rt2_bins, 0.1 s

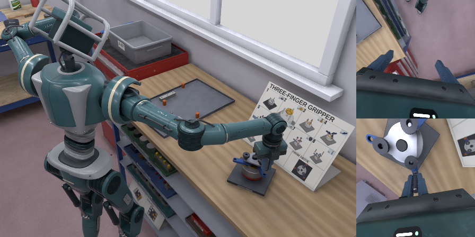R 172 -754 130, 0 0 -100, 64 -77 0, 11. L 330 248 297, 0 0 -100, -42 91 0, 110. Base. Camera -762 -862 1023, 71 37 -60, 45 -89 -1

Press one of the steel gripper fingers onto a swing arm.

0 127 128 127 128 128 128 255 128 128 128 128 128 128 0 128 128 128
